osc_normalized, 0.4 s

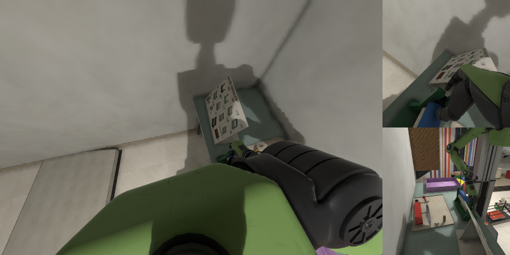R 230 -310 172, 3 -3 -100, 100 -2 3, 31, tips 15 13 124, 15 75 125, 6 44 76, -10 41 63. Base. Camera 108 -17 909, 42 -13 -90, -29 -96 0

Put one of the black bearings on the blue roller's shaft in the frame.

[0.000, -0.006, 0.223, 0.011, 0.063, 0.015, 0.43, -0.001, 0.034, 0.000, 0.000, 0.000, 0.000, 0.000, 0.005, -0.014, 0.000, -0.008, 0.017, 0.000, 0.000, 0.000]
